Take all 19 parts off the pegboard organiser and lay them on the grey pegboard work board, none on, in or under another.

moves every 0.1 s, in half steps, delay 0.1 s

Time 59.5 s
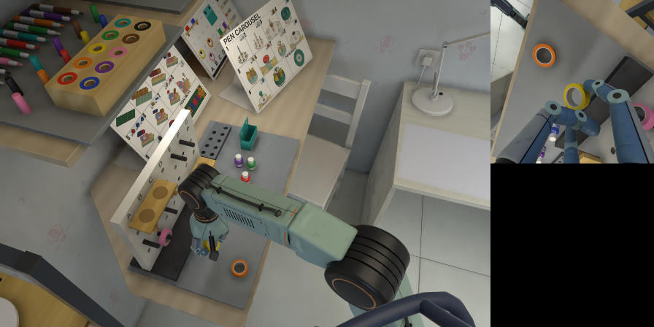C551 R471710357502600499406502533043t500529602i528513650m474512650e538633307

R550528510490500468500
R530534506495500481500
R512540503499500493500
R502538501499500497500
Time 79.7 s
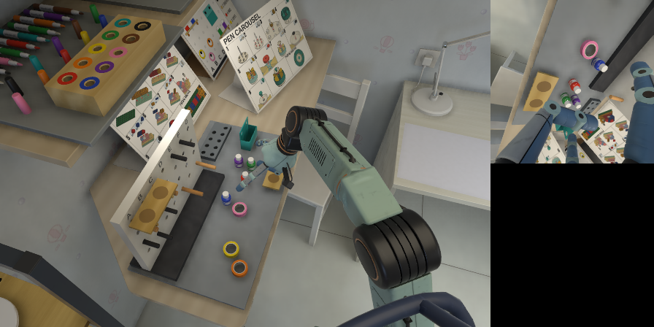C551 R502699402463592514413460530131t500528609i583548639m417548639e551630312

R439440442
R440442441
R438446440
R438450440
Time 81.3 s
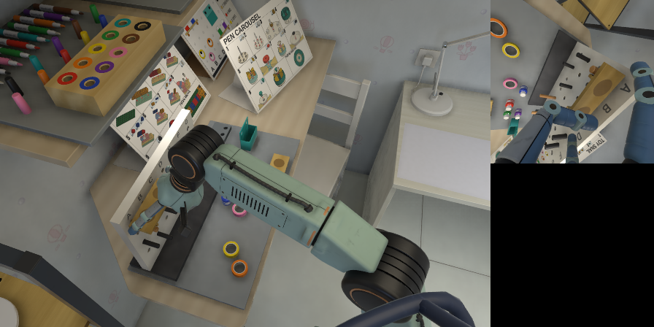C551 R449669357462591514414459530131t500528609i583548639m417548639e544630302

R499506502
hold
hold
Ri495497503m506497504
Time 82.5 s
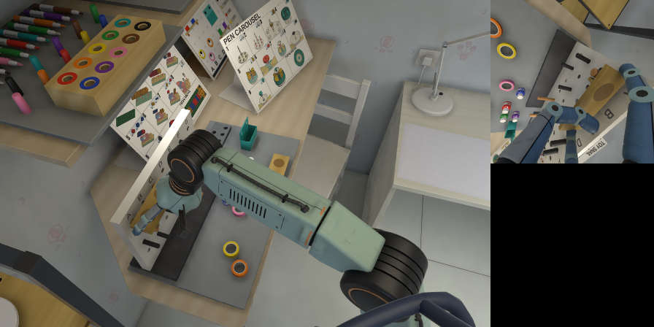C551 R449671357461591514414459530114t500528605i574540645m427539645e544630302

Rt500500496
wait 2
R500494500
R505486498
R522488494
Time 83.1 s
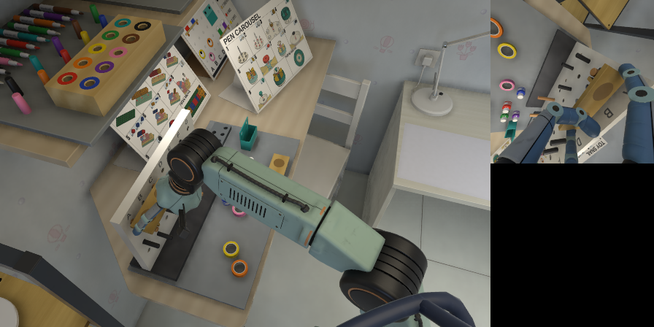C551 R449670357461591514414459530114t500528601i574539646m427539645e544630302

R542494487
R563496478
R577500476
R584516485
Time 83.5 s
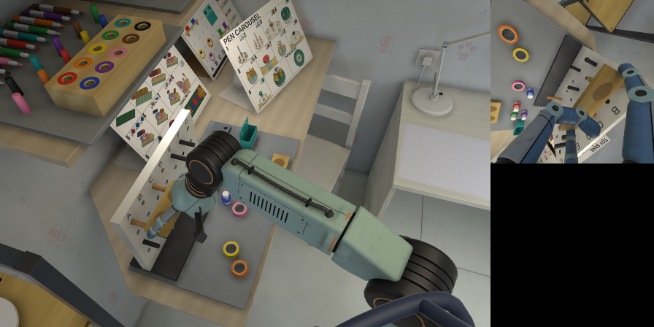C551 R459669354461591514414459530114t500528601i574539646m427539645e551627297

R584536502
R571556521
R563572537
R558578543
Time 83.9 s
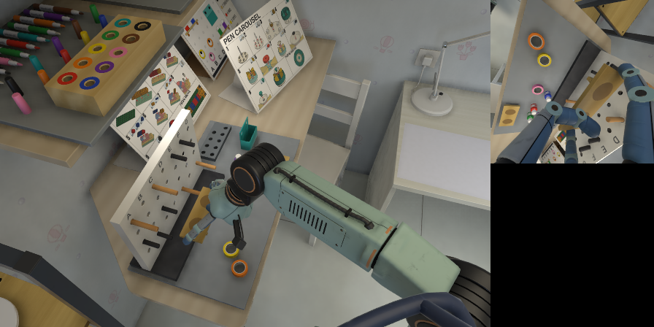C551 R476679355461591514414458530114t500528601i574539646m427539645e563624288

R556578543
R558578543
R560578544
R560578544500500496500
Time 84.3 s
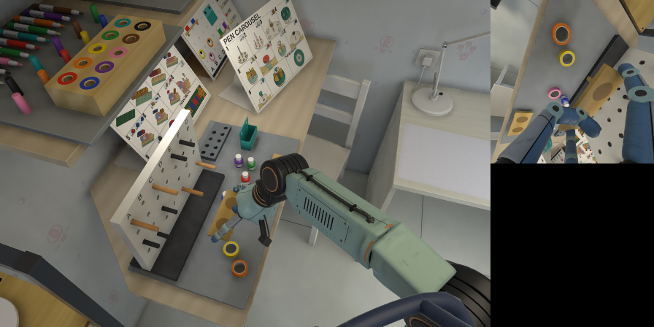C551 R489696365461591513414459530114t500528601i574539646m427539645e562624286

R558576543
R557578541501502498500
R554578537
R540574529
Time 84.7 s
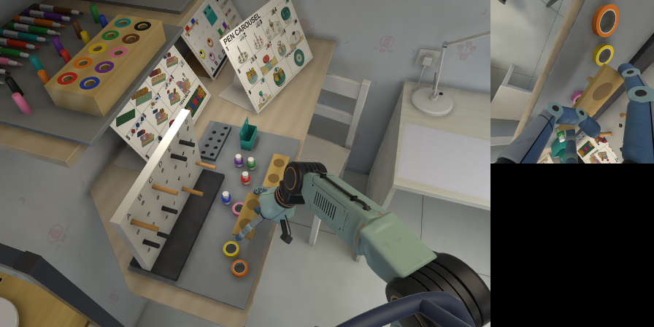C551 R502714374462592513413460530114t500528601i574539646m427539645e558625291

R523568518
R510552506
R504534500
R501516498
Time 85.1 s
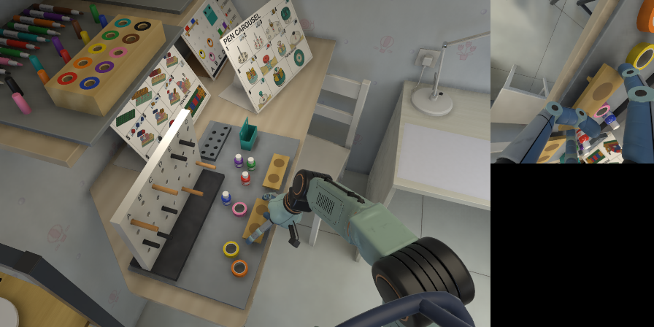C551 R507727377462592513413460530114t500528601i574539646m427539645e555626298

hold
hold
Ri506504497m494504497
Rt500499498i512507492m487508492
Ri513508491m486508491
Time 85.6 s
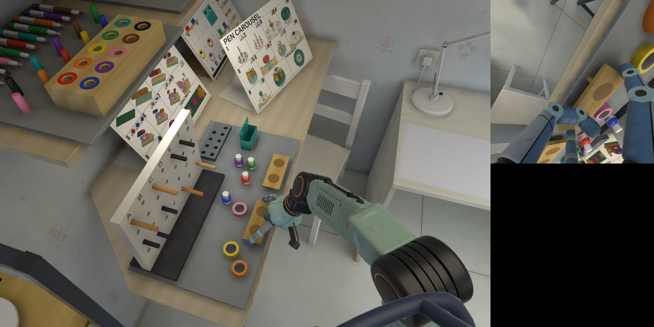C551 R507728377462592513413460530115t500528601i574539646m426539645e555626298

Rt500499498i509506494m490506493
Rt500499498i500502500m500502500
Ri495500503m505500503
Rm506499504
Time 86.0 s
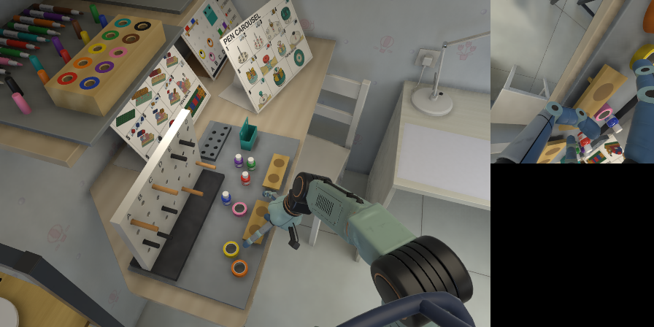C551 R507728377463592513413460530133t500527598i586547638m413547637e555626299

Rt500500501i496499502
Rt500501502
Rt500501504m501500501
Rt500501504
Rt500501503
R500498500
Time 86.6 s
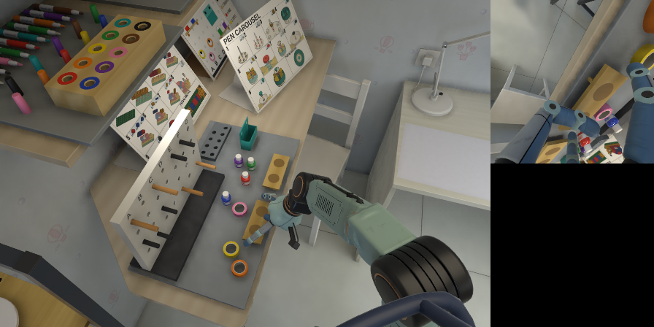C551 R507728377463592513413460530126t500528602i580546641m419546641e555626298

R498480499
R493460497
R475444487t500500502
R453434476501500503500t500500504
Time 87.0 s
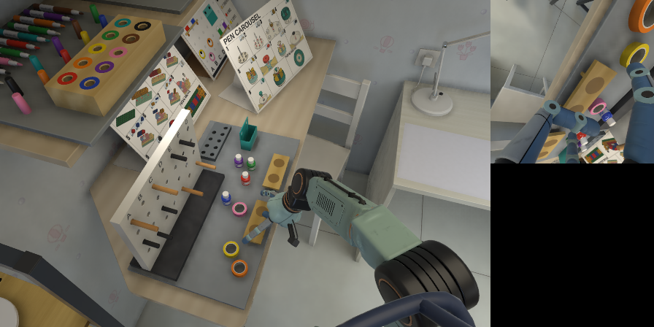C551 R505722376463592513413460530126t500529603i580546641m420546642e555626296

R441432469
R434432466500500504500
R431434467
R430434465500498504500
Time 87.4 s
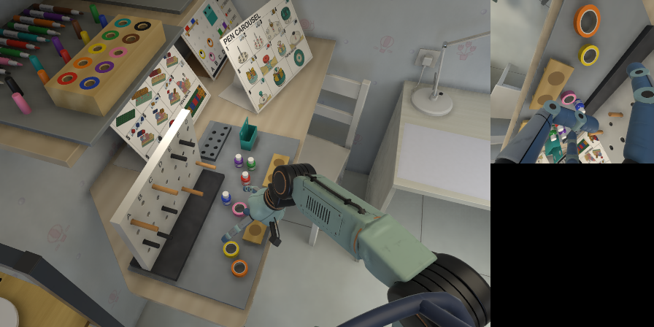C551 R492707370461591515414458530126t500528607i580546641m420546642e559624290

R430434465502498505500
R431432463500500506500t500500501
R430432465500500506500
R430434465
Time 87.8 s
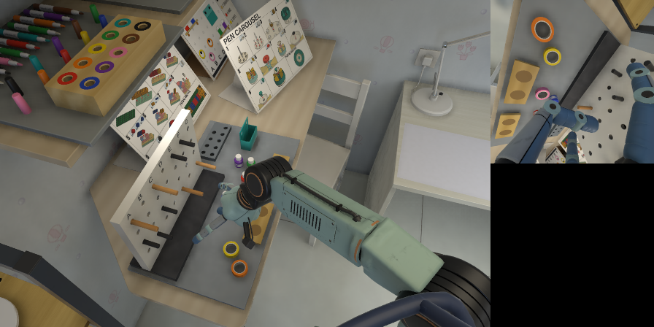C551 R476692362458590515416455530126t500528607i580546641m420546642e560624289

R430436465500498504500
R430434465
R432436465500500504500
R432436465501500507500
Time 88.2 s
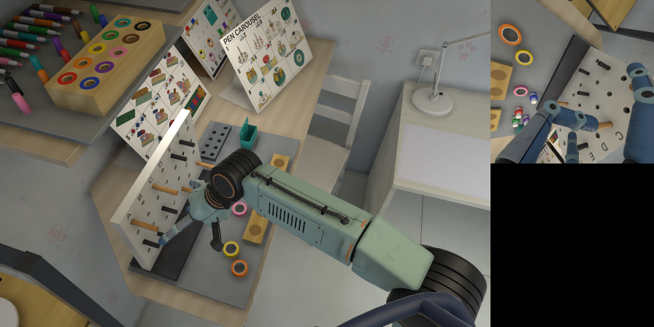C551 R461677355456589516416453529126t500528608i580546641m420546642e558625293

R432436465
R439440468500500504500
R452454476
R468470483501498503500
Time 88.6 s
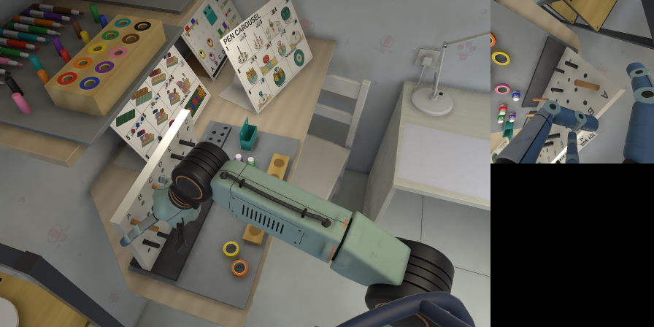C551 R447663348454587517418451529126t500528608i580546641m420546642e551627297

R484486491
R494494498
hold
hold
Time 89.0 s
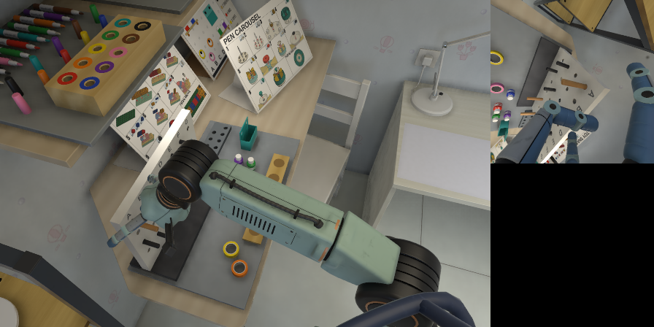C551 R443660346453587517418450528126t500528608i580546641m420546642e548628298

Ri494497504m505497503
Ri491495504m506497503
Ri485492507m515492507
Ri485492506m515491506
Rt500500498i485491505m515491506
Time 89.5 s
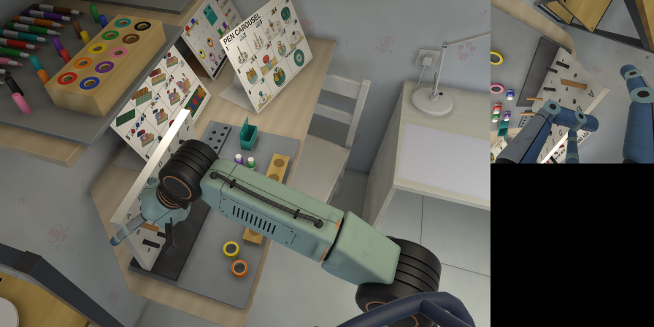C551 R443660346453586517418450528115t500529608i572541646m426543645e548628298

Rt500500494i485491504m515491504
Rt500499497i485491503m515491503
Ri485491502m515491503
Rt500498498i485491501m515491501
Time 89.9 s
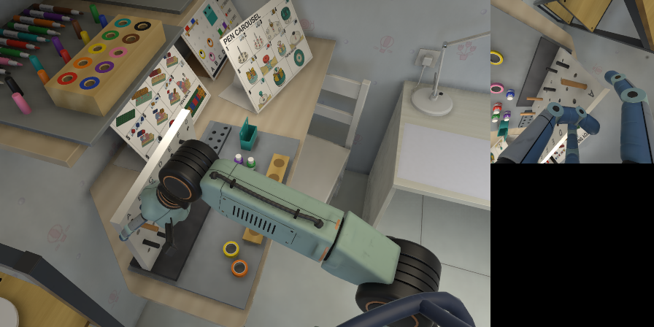C551 R443660346453586517418450528087t500529604i554531651m445532651e548628298

Ri485491500m515491500
Rt500500497i485492499m514492500
Rt500500496i488494499m511494499
R500502500i492495498m509495498
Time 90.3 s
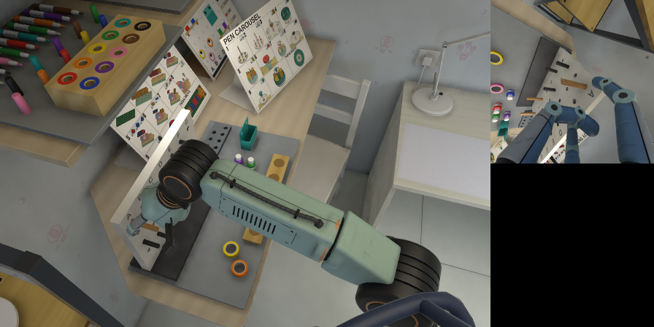C551 R443660346453586517418450528059t500527601i536521652m462522652e548628298

R495512502i494497498
R487524505i496497498m505497498
R482532508t500500501i496498498m505498498
R480534507i496498497m504498497
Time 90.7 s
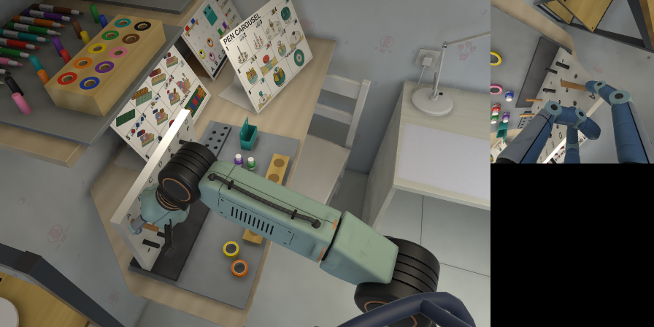C551 R442663347453586517418450528045t500527598i527516650m471517650e547628298

R482530506i497498497m504498497
R487524505t500501501i498499498
R492514503t500501502m502499499
Rt500501502
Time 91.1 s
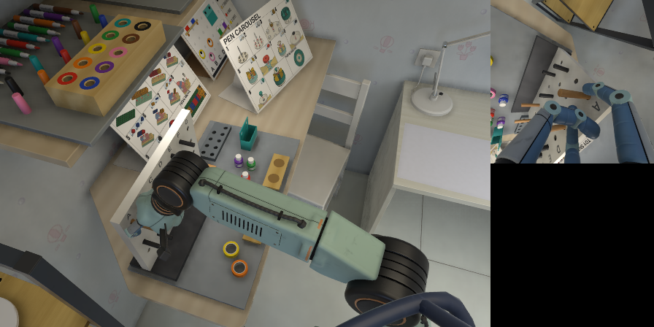C551 R438669348453587517418450528038t500527599i523513647m476514647e544629300

Rt500501502
hold
Rt500500501i494496501m508495500
Rm507496500
Ri493496500m507496500
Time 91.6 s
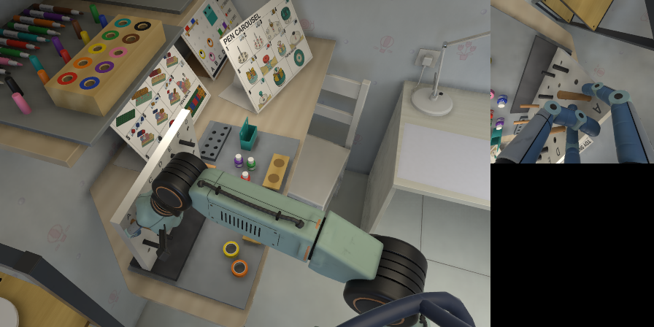C551 R438670348453586517418450528035t500529602i521512647m480512647e544629300

Ri491495498m509495498
Ri491495498m509495498
Ri491495498m509494498
Ri491495497m509494497
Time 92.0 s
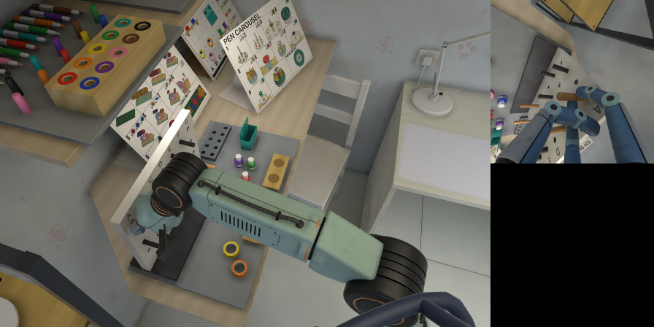C551 R438670348453586517418450528022t500528602i513507647m489507646e544629300

Ri490495496m510494496
Ri489496496m510495495
Rt500500499
hold
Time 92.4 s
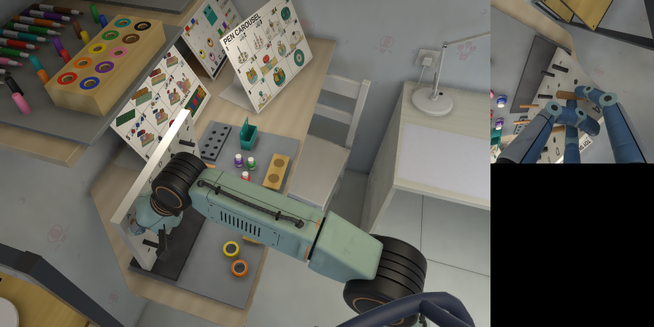C551 R438670348452586517418450528019t500528602i513506647m490504647e544629300

hold
R500498500
R503494499
R515496495
